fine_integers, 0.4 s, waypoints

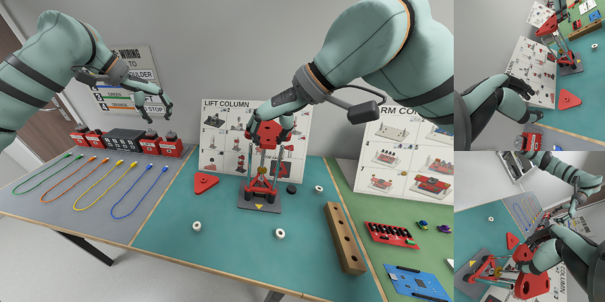R 480 4 281, 25 1 -97, -3 100 0, 30, tips 13 17 105, 20 60 105, 5 60 105. L 530 303 293, 0 0 -100, -68 73 0, 32, tips 13 -17 105, 20 -62 105, 5 -62 105. Base. Camera 191 22 464, 77 20 -60, 22 -97 -4
48032,439,28130,-353,28865,115,3028,1266,1686,10475,2023,5954,10535,531,5994,10532,52979,30298,29303,11463,-29232,-16,3236,1262,-1693,10463,2010,-6199,10530,513,-6177,10520,0,0,0

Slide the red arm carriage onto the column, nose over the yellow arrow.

48311,343,20013,-350,28873,117,1495,1461,3995,9847,1908,4796,10242,470,4870,10135,52995,30315,29288,11464,-29232,-22,3161,1275,-1680,10464,2032,-6230,10512,508,-6117,10540,-5,-1,0
